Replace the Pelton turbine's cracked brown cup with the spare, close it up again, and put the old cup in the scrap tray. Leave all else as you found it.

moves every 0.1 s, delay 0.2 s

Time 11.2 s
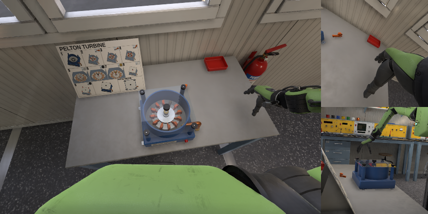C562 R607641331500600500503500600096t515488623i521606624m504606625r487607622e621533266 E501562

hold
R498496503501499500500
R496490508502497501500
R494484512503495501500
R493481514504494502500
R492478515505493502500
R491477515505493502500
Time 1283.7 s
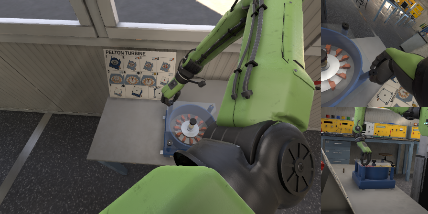C557 R514642348507599508407509464018t514530624i524562626m506562625r490541559e562528338 E463557

R501501500498515503500r500501498
R501501500498515502500
R501501500498516503500
R501501500497517503500
R501502500497517503500
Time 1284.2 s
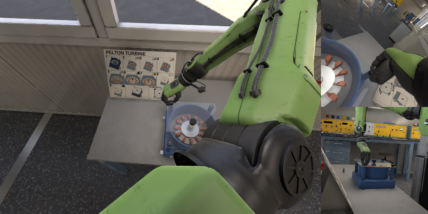C557 R514642348504600504401504491017t515530624i524562626m506562625r490542556e571532334 E463557

R501503500497517503500
R501503500497517503500
R501503501497518502500
R500504500499518501500
R500505499502518500500
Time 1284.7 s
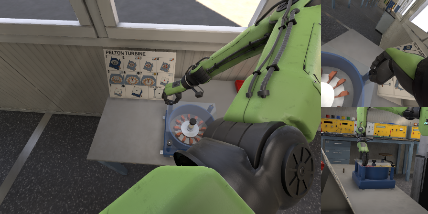C557 R513642349499600498402499522017t515530624i524562626m506562625r490542556e579536331 E463557

R500504499504518499500
R501502499503517498500
R501501499501517499500t505522493m499493497r500501499
R501501500499518500500
R501500500497518500500
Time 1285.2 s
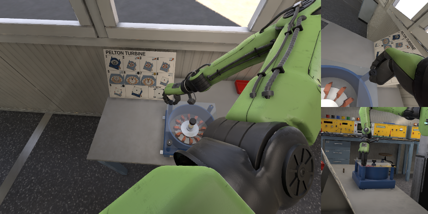C557 R513643349500600502414499551017t514529624i524561626m506561625r490543556e582539328 E463557

R501500500496517500500
R501500500496517499500
R501500500497517499500
R500500500498517498500
R500500499499516498500
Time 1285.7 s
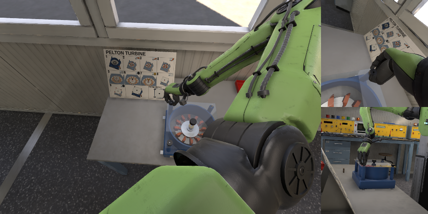C557 R513642349500600497435503576017t516529624i524561626m505561624r490543555e577535332 E463557

R500501499501515498500t502522493i497487495m500493498
R500501499502515499500
R500501499502515500500
R500501499502514501500
R500501499502513502500
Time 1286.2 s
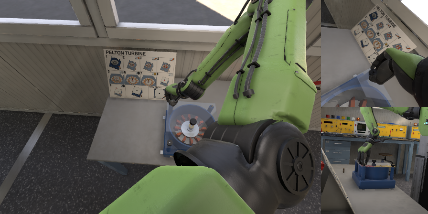C557 R513642349501600498459502591017t516529624i523562626m505561625r490543555e562531339 E463557

R501501499502513503500
R501501499502509502500
hold
hold
Rt501519494i498487496m500493497
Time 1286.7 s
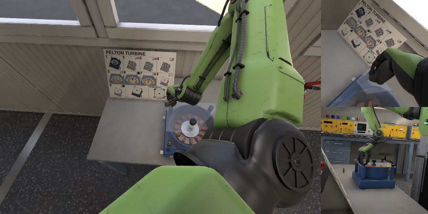C557 R513642349497600502476498597017t516530624i523562626m505561625r490543555e554531341 E463557

R500501500t500509498i499494499m500497499
Rt500499500i500501500m500501500
Rt500498500i500502500m500502500
Rt500497500i500503499m500503500
Rt500496500i499503500m500504500
Rt500491500i499511499m500510500r500499503
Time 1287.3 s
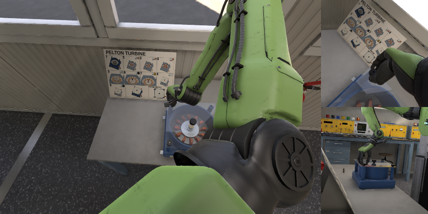C557 R513643349497600502476498597022t515527624i524565626m505563625r490543555e553531342 E463557

Rt500493500i500509500r500499505
Rm501507500r500499506
Ri501501500r500499505
Rr500499505
R499500500499497499500r500499504
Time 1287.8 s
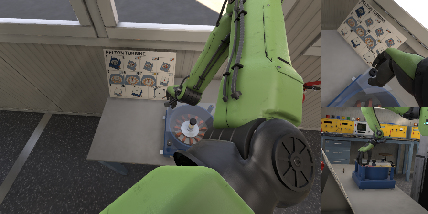C557 R513643349498600501475498597040t515520624i524574626m506574625r490542562e553531342 E463557

R499499500498492498500r500499503
R500499501498488497500
R500499501497486497500
R500499501497486499500
R500499500498486500500
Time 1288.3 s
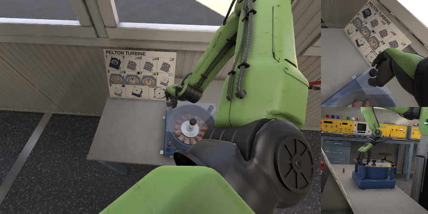C557 R513643349501600498461502592040t515519624i524574626m506574625r490540566e560530339 E463557

R500499500499485500500
R500500500499484501500
R500500499500484502500
R500500499502484502500
R500500499503484502500
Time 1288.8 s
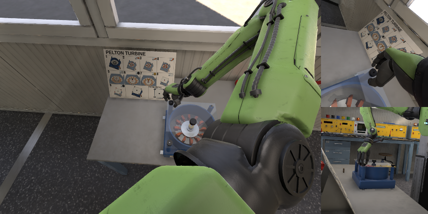C557 R513642349502600496439504579040t515519624i524574626m506574625r490540566e571533334 E463557

R500501499503483501500
R500502499503483500500
R499502500503483499500
R499502500502483500500
R500502501499482501500
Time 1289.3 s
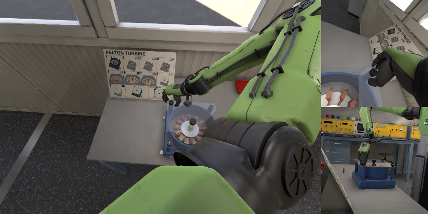C557 R513643349501600502416500554040t515519624i524574626m506574625r490540566e582539328 E463557

R500501501497482502500
R501499501496483502500t499500500
R500498501497483501500
R500498500500483499500
R500498499502483497500
